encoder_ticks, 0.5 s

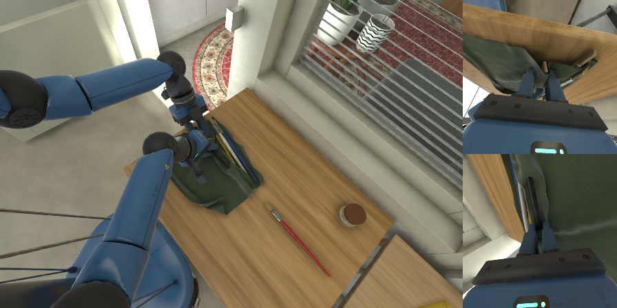R joints -44 8 70 -34 -52 -31, 503 51 36, 64 0 -77, -77 0 -64, 15. L joints 1 14 65 30 -81 -96, 506 111 33, 0 -49 -87, 100 0 0, 27. Torso joints 784. Base. Camera 293 -200 679, 35 27 -90, 76 -65 9
1552,2134,2843,1659,1462,1695,15,2056,2202,2793,2390,1129,953,27,784,0,0,2048

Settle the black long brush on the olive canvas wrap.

1553,2135,2841,1659,1462,1696,8,2057,2205,2773,2391,1145,944,26,784,0,0,2048
